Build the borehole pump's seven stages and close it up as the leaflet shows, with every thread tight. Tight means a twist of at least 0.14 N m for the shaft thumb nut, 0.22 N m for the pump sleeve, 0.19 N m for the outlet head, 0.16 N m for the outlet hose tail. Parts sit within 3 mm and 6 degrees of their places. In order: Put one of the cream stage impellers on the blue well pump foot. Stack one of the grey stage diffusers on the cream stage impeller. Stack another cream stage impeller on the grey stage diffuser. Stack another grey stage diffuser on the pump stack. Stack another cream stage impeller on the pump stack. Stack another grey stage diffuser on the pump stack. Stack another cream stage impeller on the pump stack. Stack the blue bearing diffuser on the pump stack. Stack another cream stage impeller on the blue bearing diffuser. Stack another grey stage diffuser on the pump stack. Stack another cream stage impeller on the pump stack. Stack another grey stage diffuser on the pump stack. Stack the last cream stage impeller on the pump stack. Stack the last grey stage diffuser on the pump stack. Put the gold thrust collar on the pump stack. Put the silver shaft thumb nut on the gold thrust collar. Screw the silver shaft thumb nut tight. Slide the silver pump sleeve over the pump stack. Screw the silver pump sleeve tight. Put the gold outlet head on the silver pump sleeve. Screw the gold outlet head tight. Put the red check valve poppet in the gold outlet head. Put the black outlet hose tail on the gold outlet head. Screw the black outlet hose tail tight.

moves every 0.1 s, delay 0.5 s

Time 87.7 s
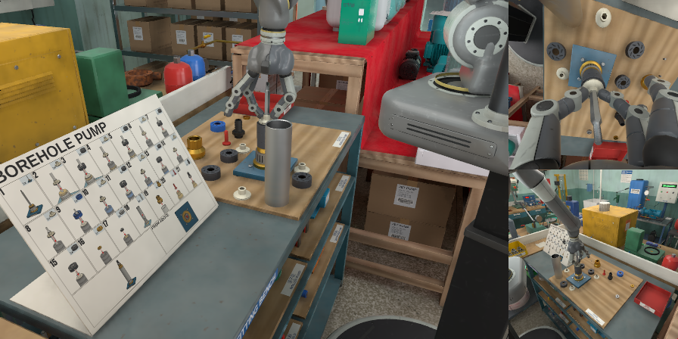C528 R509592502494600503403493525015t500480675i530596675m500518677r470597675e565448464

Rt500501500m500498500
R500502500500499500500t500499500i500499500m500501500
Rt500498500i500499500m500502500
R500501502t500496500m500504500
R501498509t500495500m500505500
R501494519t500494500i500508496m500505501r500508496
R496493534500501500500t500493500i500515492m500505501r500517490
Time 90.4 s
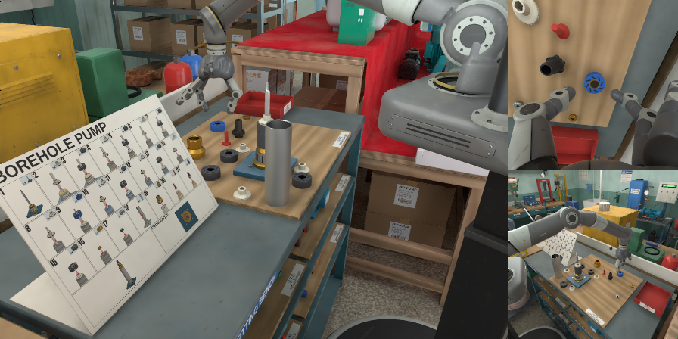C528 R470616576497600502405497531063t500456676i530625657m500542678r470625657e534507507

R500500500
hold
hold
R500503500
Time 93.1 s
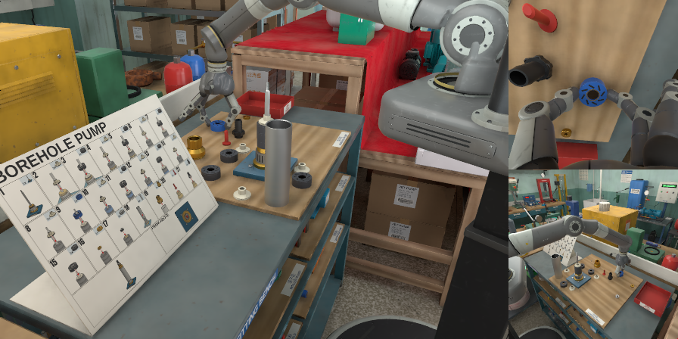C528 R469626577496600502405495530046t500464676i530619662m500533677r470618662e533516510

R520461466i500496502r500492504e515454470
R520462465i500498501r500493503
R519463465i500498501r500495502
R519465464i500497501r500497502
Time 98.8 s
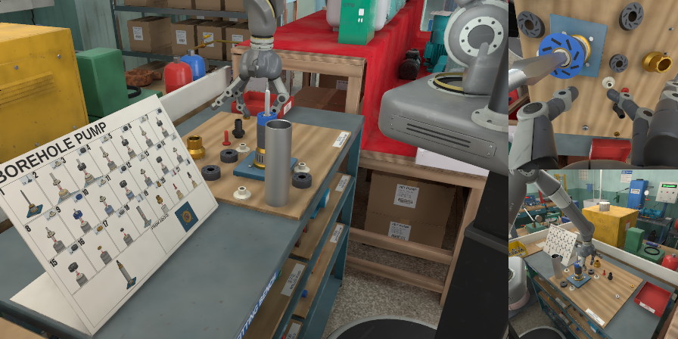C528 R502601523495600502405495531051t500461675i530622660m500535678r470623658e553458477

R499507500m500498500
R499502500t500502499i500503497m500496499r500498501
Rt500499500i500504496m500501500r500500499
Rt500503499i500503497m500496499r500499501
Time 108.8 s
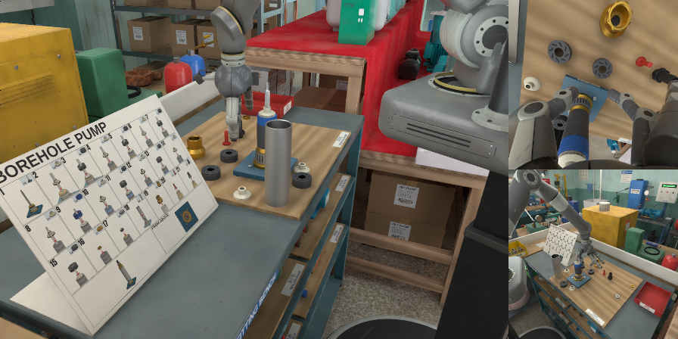C528 R488606511502600505508495600051t500462676i530624657m500536678r470625657e534470460

hold
hold
hold
hold
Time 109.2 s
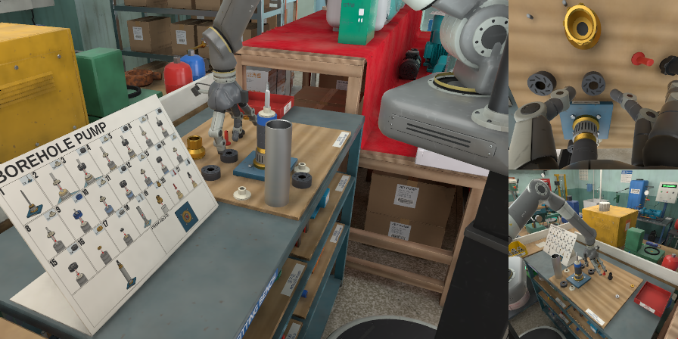C528 R482620518504600503543495590062t500456676i530624657m500542678r470625657e526482463

R500503500
R500507500t500501500m500499500
R501511500
R501512500
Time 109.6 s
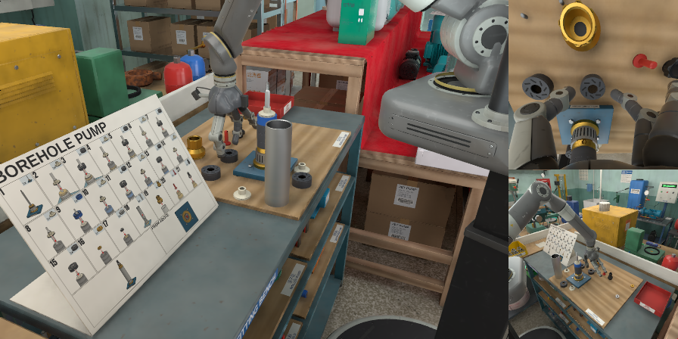C528 R482622518503600504543495590063t500456676i530624657m500542678r470625657e525483464

R500509500
R500505500
R500502500
Rt500504500m500496500
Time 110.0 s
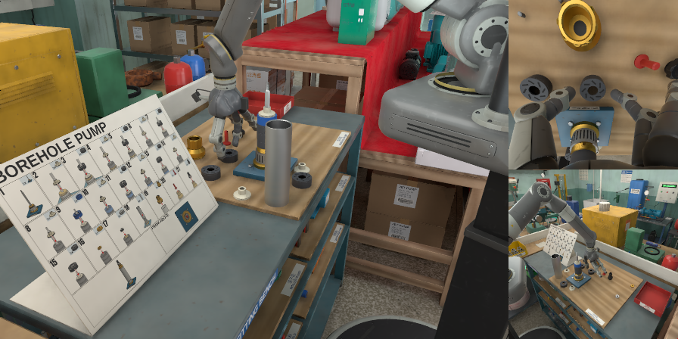C528 R482624518503600504543495590063t500456676i530624657m500542678r470625657e525484464

Rt500505500m500495500
Rt500505500m500495500
Rt500505500m500495500
Rt500505500m500495500
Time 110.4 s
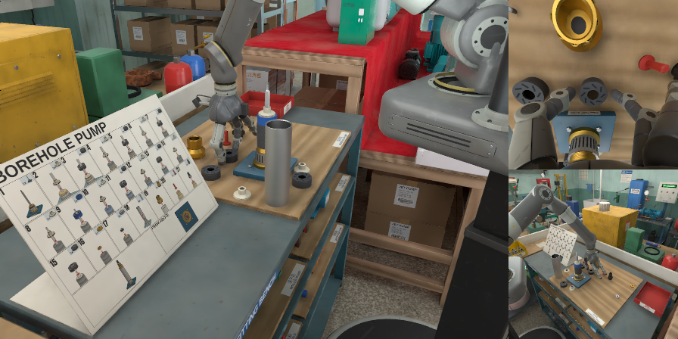C528 R482628518503600504543495590062t500456676i530624657m500541678r470625657e523486465

Rt500505500m500495500
Rt500502499m500497499
Rt500505499i500497503m500492498r500496503
Rt500508498i500493506m500486496r500493506
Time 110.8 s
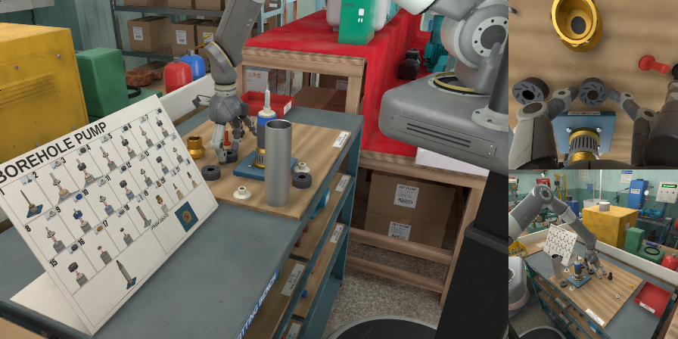C528 R482628518503600504543495590053t500460676i530624657m500537678r470625657e523486465

R500499500t500510498m500485496r500492506
R500491500t500511498i500492506m500485497r500492506
R501479500i500492506r500492506
R502464499i500492506r500492505
R504452498500499500500i500492505m500484496r500492505
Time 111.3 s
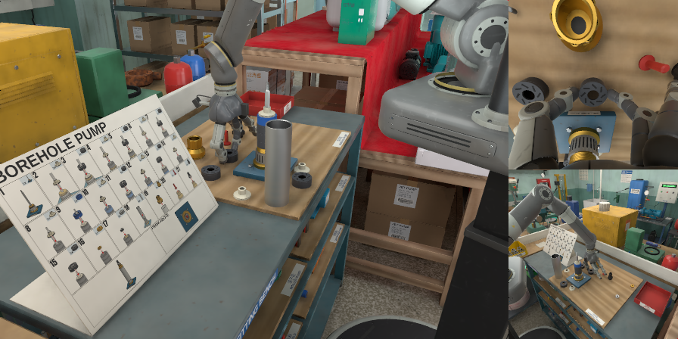C528 R482628518503600504543495590048t500463676i530623659m500534678r470622659e523486465

R508447496t500509498i500492505r500492505
R511447494i500493504r500492505
R515449491i500493504r500492505e527469482
R518450489m500485496r500491504
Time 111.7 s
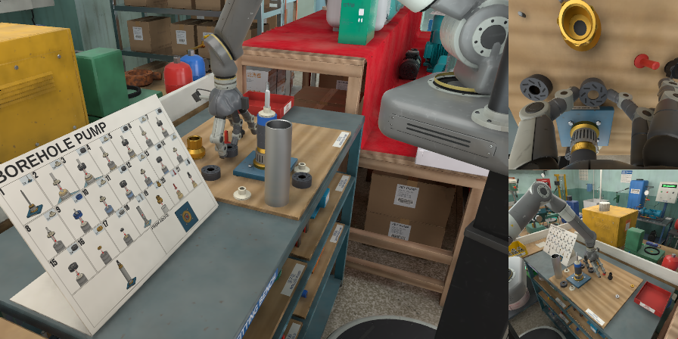C528 R483621518503600504543495590047t500464676i530613667m500534678r470612666e525483464

R520451488i500495502r500494503
R521452488
R522453488i500497501r500498501
R523454487i500497501
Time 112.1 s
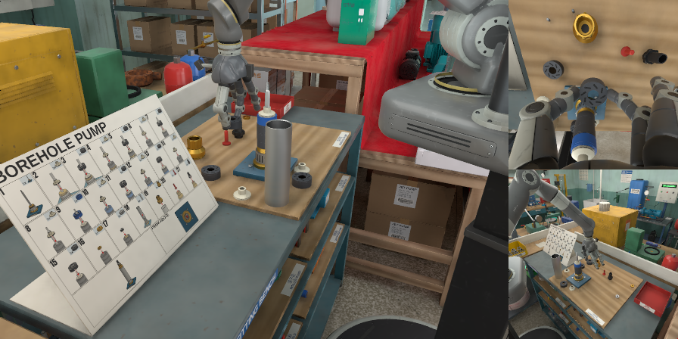C528 R486598516502600504542496591046t500464676i530604672m500533678r470603672e535469458

R523460487
R523469487
R521484488
R518498489
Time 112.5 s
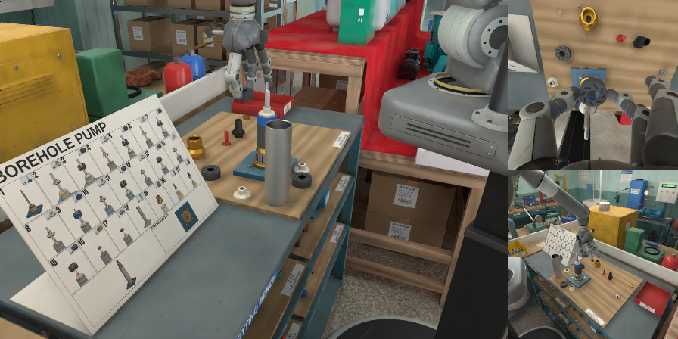C528 R495577511502600504542496591046t500464676i530597675m500533678r470596676e551455451

R511507493
R505509497
R502506499
hold
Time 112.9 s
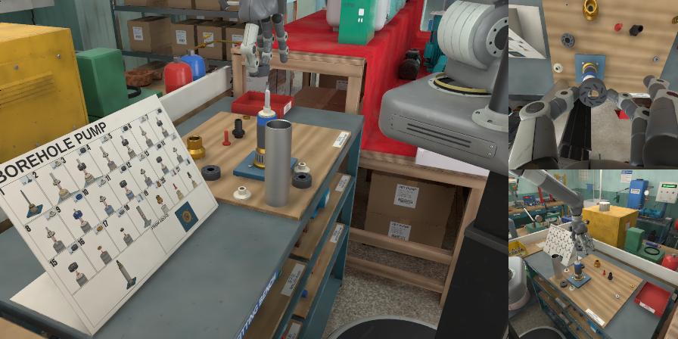C528 R505561505501600504542496591046t500464676i530595676m500533678r470594676e569445449

R501500500
hold
hold
hold
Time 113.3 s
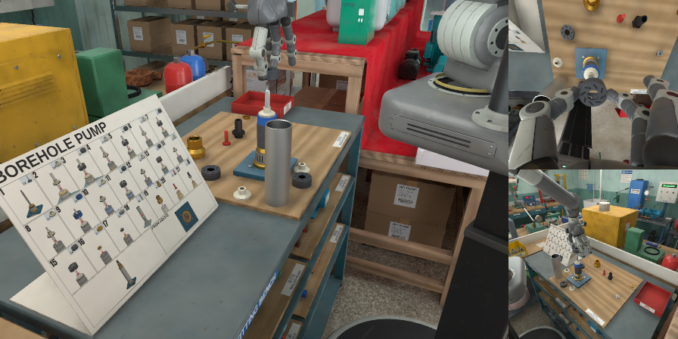C528 R509563502503600504542495591046t500464676i530595676m500533678r470594676e574443449

hold
hold
hold
R498505499
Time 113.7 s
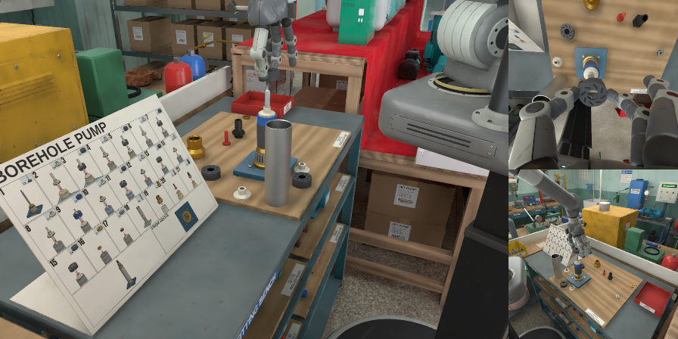C528 R510564502503600504542495591046t500464676i530595676m500533678r470594676e574443449

R497511498500500499500
R498523499
R499533500
R500537500
R500534500
R500526500
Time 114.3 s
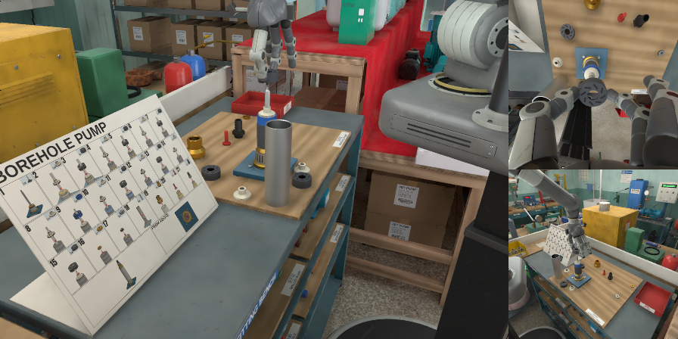C528 R509565502503600504542495591046t500464676i530595676m500533678r470594676e573443448

R501517501
R501512500
R501509500e493504499
R500505500e496503498
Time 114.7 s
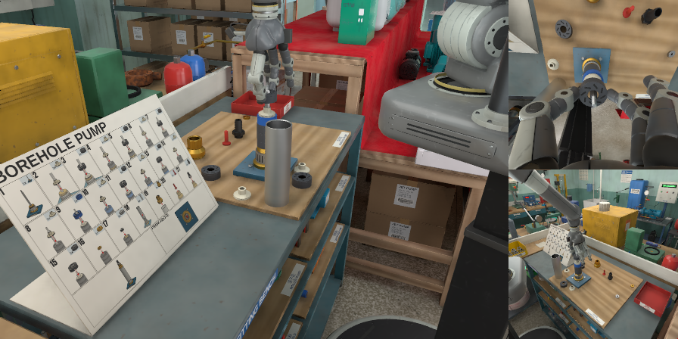C528 R509578502504600504542495591046t500464676i530595676m500533678r470594676e563447448

R500502500e499501499
hold
hold
Rt500504499m500492498
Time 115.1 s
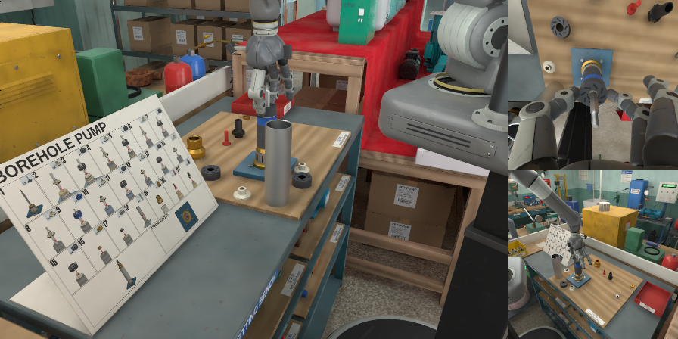C528 R509587502504600504542495591046t500464676i530595676m500533678r470594676e557451449

Rt500499500m500500501
Rt500498500m500501500
R499501500t500497500m500502500
R493495502t500496500m500503500
R485488504t500493500i500508496m500507500r500509496
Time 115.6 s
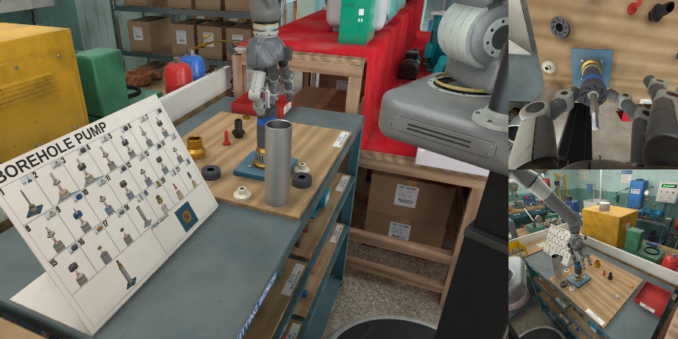C528 R509588502504600504542495591046t500464676i530595676m500534678r470594676e556451449

R475485502i500519490r500519490
R470486495499496499500t500499500i500520488m500501500r500522486
R474495482499483497500t500502500i500517488m500498500r500518487
R482507470499471495500t500504500i500513489m500496500r500513489
R490518460500466495500t500505500i500509493m500495500
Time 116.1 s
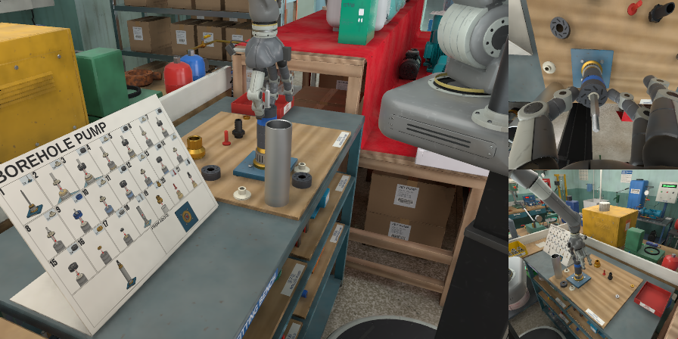C528 R508588502504600504542495591051t500462676i530595676m500536678r470594676e556451449

R495526454500466495500t500502500i500504497m500496499r500503497
R498532455501467494500t500506499i500497503m500491498r500497503
R499537461502468495500t500505500i500500499m500495500r500501499
R499543467502468496500i500501499m500496501r500502499
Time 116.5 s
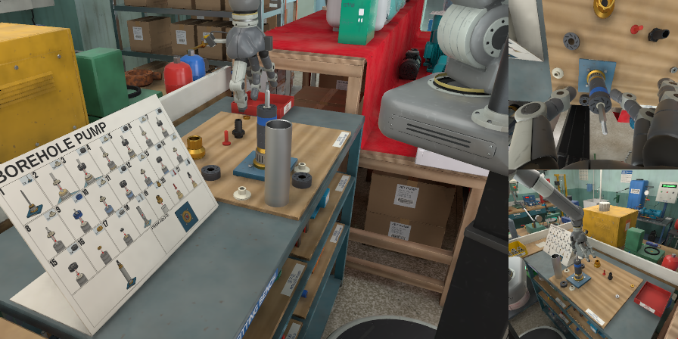C528 R496582499506600504531495595059t500458676i530616664m500540678r470617664e553453447

R499546473502469496500t500504501m500497501
R500544480502476497500t500504500m500496500
R500539487502485499500t500505500m500496500
R500528494501493500500t500502499m500496499r500499501
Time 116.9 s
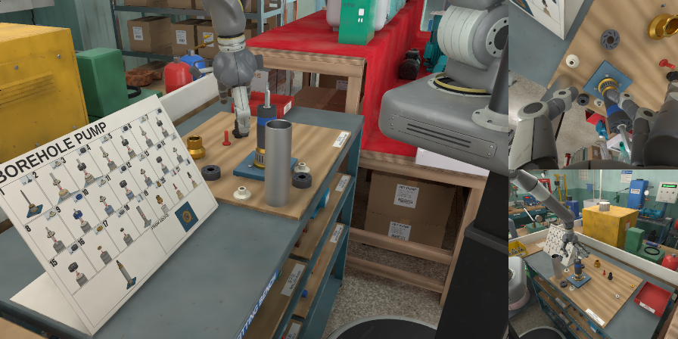C528 R493593481512599509479494598049t500462676i530623658m500534677r470623658e548457442

R500517499t500505499i500495504m500492498r500497503
R500507501500500501500t500502500i500500501m500498500r500499500
Rt500505499i500497502m500494499r500498501
R500500500t500500501i500503498m500504501r500502498
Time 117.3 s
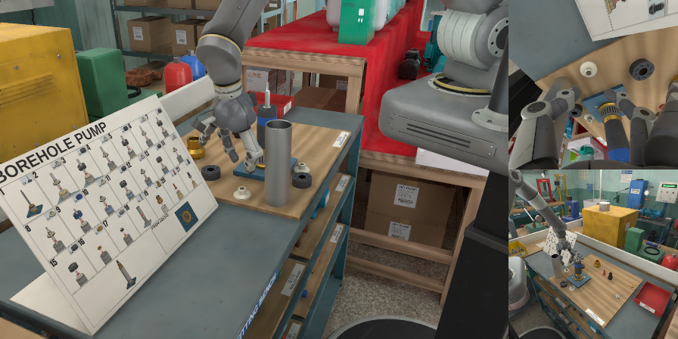C528 R492613469513598518438494578039t500467676i530625657m500529678r470625656e538467435

hold
hold
hold
hold
